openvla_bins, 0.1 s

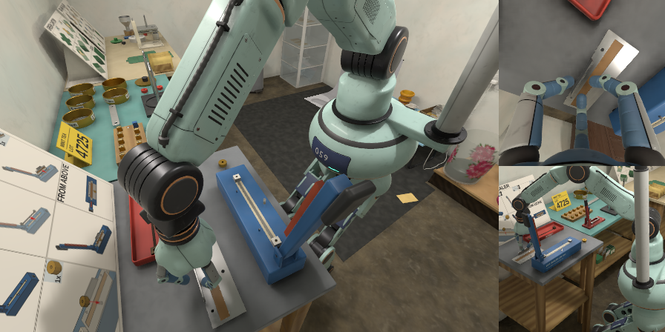R -99 202 454, 2 74 67, 91 -30 30, 28, tips 0 -22 146, 19 11 146, -20 11 146. Base. Camera 498, -2 -74 -67

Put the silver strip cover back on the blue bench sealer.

128 128 128 128 128 128 50 128 128 128 128 128 128 128 128 128 128 128 128
